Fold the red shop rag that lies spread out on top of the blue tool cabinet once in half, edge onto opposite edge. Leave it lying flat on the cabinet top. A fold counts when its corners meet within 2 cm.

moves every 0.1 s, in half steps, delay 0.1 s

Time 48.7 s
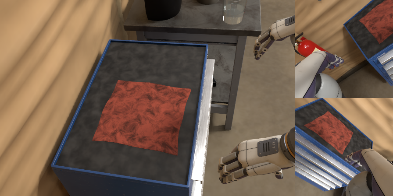C548 R578660425500600500402500522096t515488623i521606624m504606625r487607622l472604602e656652469 L537659332500600500598500478096t515512623i521394624m504394625r487393622l472396602e560634246

hold
B504500498
B515500493
B529500486
B542500480
B552501475
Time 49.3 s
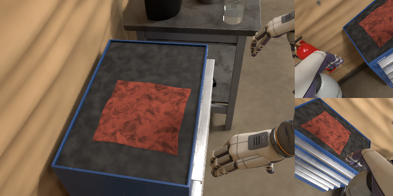C548 R572659430499600500403499525096t515488623i521606624m504606625r487607622l472604602e651652471 L528659339500600500597501475096t515512623i521394624m504394625r487393622l472396602e547634253

B559503471
B562504470
B559504472
B553505475
B543506478
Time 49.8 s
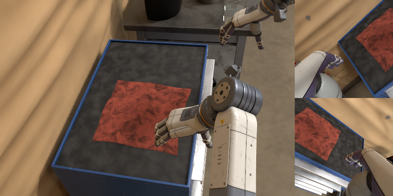C548 R551660446500600500406500535096t515488623i521606624m504606625r487607622l472604602e635652478 L497659360500600500594500465096t515512623i521394624m504394625r487393622l472396602e509634272

B531505484
B517502491
hold
hold
hold
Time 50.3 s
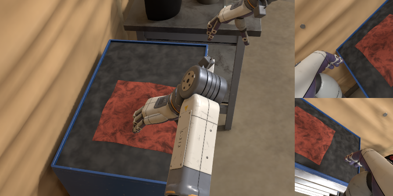C548 R547660451500600500408500538096t515488623i521606624m504606625r487607622l472604602e631652480 L490659366500600500592500462096t515512623i521394624m504394625r487393622l472396602e498634277

hold
hold
hold
hold
hold
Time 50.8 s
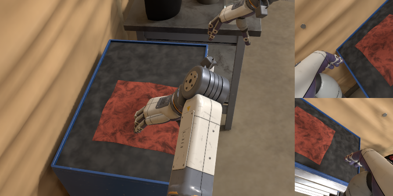C548 R547660450500600500408500538096t515488623i521606624m504606625r487607622l472604602e631652480 L490659366500600500592500462096t515512623i521394624m504394625r487393622l472396602e498634277

hold
hold
hold
R480510502t500510501i500490501m500489500r500489500l500492504 L490510510t500490501i500510501m500511500r500511500l500508504
R460518505500498500500t500512501i500488501m500488500r500488500l500491505 L482520520500498500500t500489501i500512501m500512500r500512500l500509505
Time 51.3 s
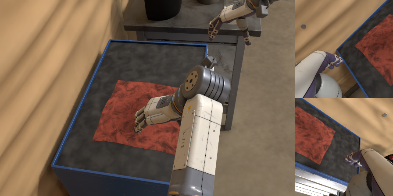C548 R546660451500600500408500538096t515491624i521602625m504603625r487604622l472602603e630653480 L490660367500600500592500462096t515509624i521398625m504397625r488396622l472398603e498634278

R436528506500496500500t500513501i500487500m500488500r500489500 L473532533t500487501i500513500m500512500r500511500
R420536510500496500500t500505501i500499500m500499500r500495500l500495502 L462540541500496500500t500495501i500501500m500501500r500506500l501505502
R406546511500496500500t501520500i500491501m500495500r500495500l501495502 L457550547500496500500t500480500i500509501m500505500r500505500l501505502
R400552510500496500500t500505500i500496500m500498500 L456556551500494500500t500495500i500504500m500502500
R395556509500496502500t501518499i500488500m500493500 L456560551t501481499i500512500m500507500
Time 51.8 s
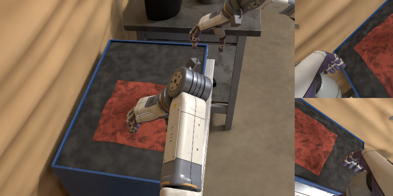C548 R525670453501600499406501535062t516512625i521587626m504591625r488590622l473592608e613660479 L481670377501600499594499465062t515488625i521413626m504409625r488410622l473408608e496639287

R398556511500494502500t499492499i500502499m500498500 L456562551502494502500t500508499i500498499m500502500
R398560511 L457566547502494502500e499524541
R400564510500496502500e458518487 L459568546500494502500e501526541
R402568510500496502500i500502500e438530473 L461570544500496502500i500498500e502530543
R406570511502494502500 L465572543500496502500t500501500
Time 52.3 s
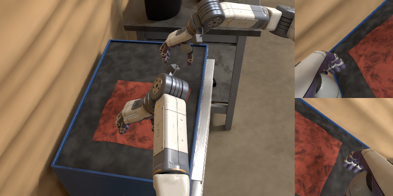C548 R500685455500600499405501531069t514505624i521589625m504589625r488590622l473591609e596666473 L470687389500600499595499469070t515495624i521411625m504411625r488410622l473409609e496647298

R410576508 L468572538502494500500
R418576510500496502500 L471572533
R432570509500496502500 L475566526500496502500
R446562506500496502500 L482556520500496502500
R462548505 L489542515
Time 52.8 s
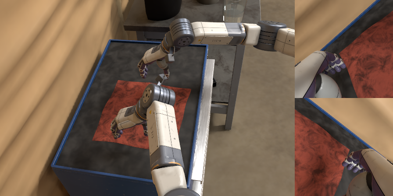C548 R480704457501600500404501527070t514505624i521589625m504589625r488590622l473591609e583673465 L463704397501600500596499473070t515496624i521411625m504411625r488410622l473409609e498656307

R474538504 L492532510
R486520503 L495518507
R494508501
hold
hold
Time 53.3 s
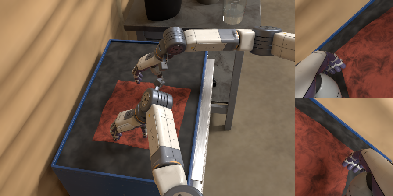C548 R477709458500600500404500527070t514505624i521589625m504589625r488590622l473591609e581675463 L462709399500600500596500473070t515496624i521411625m504411625r488410622l473409609e499658309

L500500498
hold
R500502500t501505500i500495500m500495500r500495500l500496501 L500502500t500495500i500505500m500505500r500505500l500504501
R500510500500498500500t501506500i500497500m500499500 L500510500500498500500i500503500m500501500
R502520500t500504500i500496500m500496500 L502520500i500504500m500504500e500500502
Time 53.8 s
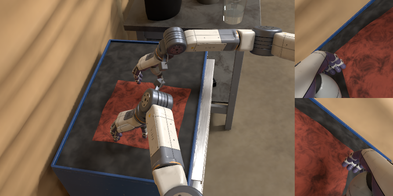C548 R477709458500600500404500526063t515508624i521586625m504586625r488586622l473588609e581675463 L462709398500600500596500474063t515492624i521414625m504414625r488414622l473412609e499658309

R502526502t500505500i500497500m500498500 L502526502500500502500t500495500i500503500m500502500e501506504
R502526502500500502500t500500501i500499500 L500526502500500502500t500499500i500501500m500501500
R500524500t500499500 L500526500m500501500
R500522500 L500522498t500502500
R500516500 L500516500
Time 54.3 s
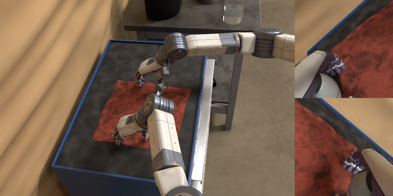C548 R477716458499600500403499526060t515510624i521584625m504585625r488585622l473587610e583678463 L462716398499600500597501474059t515490624i521416625m504416625r488415622l473413610e499661309

R500512500 L500512500
hold
R500506500t500501500i500499500r500495500l500495500 L502506500t500499500i500501500r500505500l500505500
R502506500t500507500i500496500m500498500r500494500l500494500 L502506500t500493500i500503500m500502500r500507500l500507500
R504506499t501513500i500494500m500496500r500495500 L504506499t501488500i500506500m500504500
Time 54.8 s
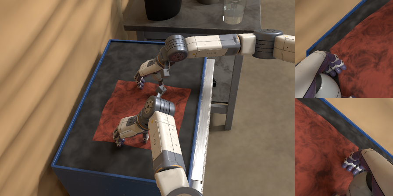C548 R477717458499600500403499526058t515510624i521583625m504584625r488581622l473582610e583678463 L462717398499600500597501474058t515489624i521417625m504416625r488419622l473418610e499661309

R506506499t501516499i500492500m500495500r500497500l499498500 L506506499t501484499i500508500m500505500r500503500
R506506499t501514498i500492499m500494499r500496500l499497500 L506506499t501486498i500508499m500506499r500503500l500503500
R504506499t501511498i500492499m500493499r500494500l500494500 L504506499t501489498i500508499m500507499r500506500l500505500
R504504501t500508498i500493499m500493499r500493500l500493500 L504506499t500492498i500507499m500507499r500507500l500507500
R506504501t500506499i500495500m500494500r500494500l500494500 L505504497t500494499i500506500m500506500r500506500
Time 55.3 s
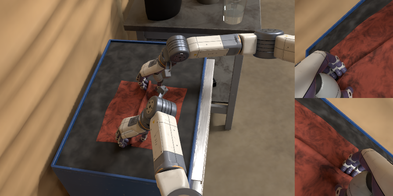C548 R478717457499600500403499526028t516530622i521571624m504575624r488573622l473575610e584678463 L463717398499600501597501474028t516470622i521429624m504426624r488427622l473425610e499662309

R508502500t500504500i500496500m500496500r500495500l500495500 L507504496t500496500i500505500r500505500l500505500
R508502498t500504500i500496500m500496500r500496500l500496500 L507504496t500496500i500504500m500504501r500504500l500504500
R506502499t499491503i500501501m500498501r500500499l500500499 L506504499t499508502i500499501m500502501r499500500l500500499
R506502499t499495502i500501501m500501501r500497500l500497500 L506504499r500499500l500499500
R506502499t499494502i500500501m500497501r500499500l500499500 L506504499t499506502i500500501m500502501r500501500l500501500
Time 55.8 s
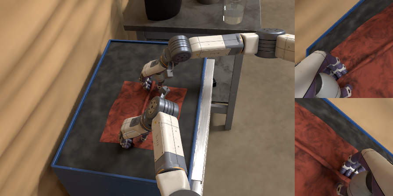C548 R480717457499600500403499526025t515529624i521568625m504570625r488568621l472570609e586679464 L465717398499600501597501474026t515472623i521432625m504431625r487431622l473429609e499662308

R506504499t500502500i500499500m500499500r500497500l500497500 L506504499t500497500i500501500m499500500r500504500l500504500
R504504499t501508498i500495499m500497499r500497500l500497500 L508506498t501490498i500504499m500501499r500504500l500504500
R504504501t501513496i500493498m500497499r500497500l500497500 L508506498t501486497i500507498m500503499r500504500l500504500
R506504501t501511497r500498500 L506504499
R506502499m500498500l500499500 L506504499
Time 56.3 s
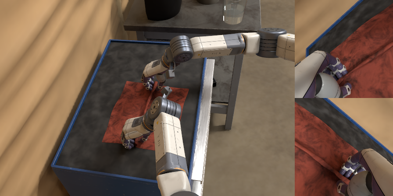C548 R482717457499600500403499526008t516540621i521561624m504566624r488564621l472566609e587679465 L467717397499600500597501474009t516460621i521438624m504434624r487436622l473434609e499662307

R506502499i500498500m500498500r500498500l500498500 L508502498t500500501i500501500m500501500r500502500l500502500
R506502499t500502500i500498500 L508502498t499507504i500499502m500502502r500504500l500504500
R506502499i500498500r500498500l500498500 L506502499t499505503i500502502m500508502r500505500l500505500
R506502499t500502500i500498500m500498500r500498500l500498500 L506502499t499502502i500501501m500503501r500504500l500504500
R504502499 L506504499t500497500i500505500m500505500r500505500l500505500
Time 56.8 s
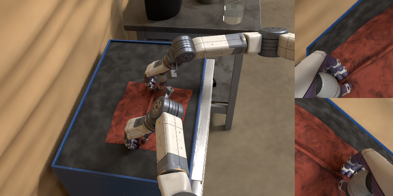C548 R483717456499600500403499526004t516543621i521560624m504564624r488561621l473563609e588679465 L468717397499600500597501474008t515463624i521440625m504440625r487441622l472440609e499662307

R504502499t500503499i500497499m500498500r500498500l500498500 L506506499t500496500i500505500m500505500r500505500l500505500
R504502499e503508497 L506504499t500496500i500505500r500506500l500505500
R504502499i500497499m500499500 Li500505500m500505500r500506500l500506500
Rm500499500r500499500l500499500 Lt500495500i500505500m500505500r500506500l500506500
Lt500494500i500506500m500506500r500505500l500505500
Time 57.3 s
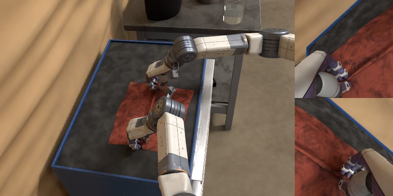C548 R484717456499600500403499526002t516544621i521559624m504562624r488559621l473561609e589680465 L469716397499600500597501474000t515460625i521446626m504446626r487450622l472448610e499662306

Rt500503499 Lt500496499i500507498m500506499
Ri500497499 Lt500493498i500506498m500503499
Lt501486495i499508497m500504497
Lt501480493i499510496m501505497
Rm500499500 Lt501479493
hold
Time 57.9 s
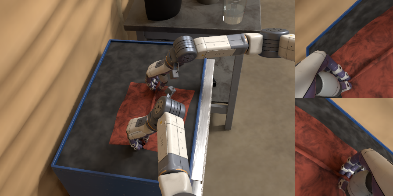C548 R484717456499600500403499526001t516544621i521559624m504561624r488559621l473561609e589680465 L469716397499600500597501474000t515461626i521448626m504449625r487453622l472451609e499662306

hold
R498490500i499496499 L498496500
R496476501500500502500 L498482500500500502500
R494458501503500505500r500499500 L496462501501500506500e495476497
R494444501504500509500t500504499l500499500 L494446499502500510500
R493430504503500514500 L492430502503500514500
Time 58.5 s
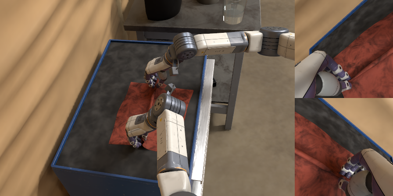C548 R483710456496600502404496526001t516544621i520559624m504560624r488558621l473560609e589678466 L468710397496600501596504474000t515461626i521448626m505449625r487453622l472451609e498658306

R489422505504500518500 L488422503504500518500
R483416506504500520500 L481414506504500520500
R475416506507500521500i500496499m500499500 L475414508507500521500e497458497
R467420509507500521500e485482499 L467420509507500521500e498458500
R461432509505500521500t500504499 L461430509505500521500e498466502
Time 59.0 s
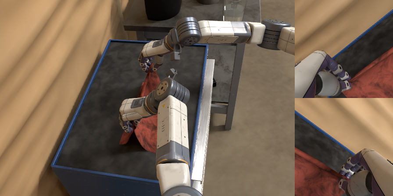C548 R477689458479598506406478525000t516544621i520559624m504560624r488558621l473560609e588672468 L463689398479598506594522475000t515461626i521448626m505449625r487453622l472451609e497649305

R459450511504500520500i500495499r500499500l500499500 L459450511504500520500e499482506
R461464511504500516500 L461464511504500516500e501484506
R477484507t500505499m500499500r500499500 L477484507502500510500
R492496502501500504500t500505498r500499500l500499500
Ri500494498 L500500500
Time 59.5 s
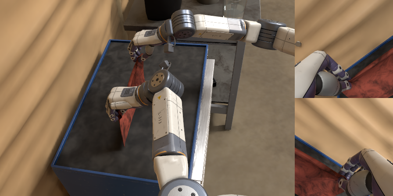C548 R470681460469595508409468525000t516545622i521559625m504559624r488557621l473558609e584671466 L455681401468595508591533475000t515461626i521448626m505449625r487453622l472451609e497645307

Rt500505498m500499500r500499500l500499500
R500500500
Rm500499500
hold
hold
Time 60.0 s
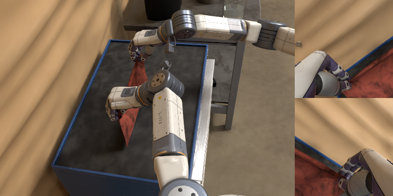C548 R470681460468595508409467525000t516545622i521559625m504558624r488556621l473558609e584671466 L455681400468594508591533475000t515461626i521448626m505449625r487453622l472451609e497645306

Rt500506498
hold
Rr500499500
Ri499493498m500499500l500499500
hold
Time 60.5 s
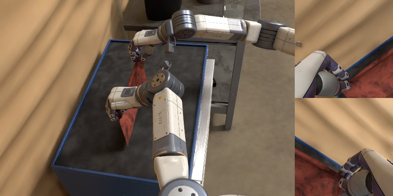C548 R470681460468595508409467525000t516545622i521559625m504558624r488555621l473557609e584671466 L455681400468594508591533475000t515461626i521448626m505449625r487453622l472451609e497645306

hold
hold
hold
hold
hold
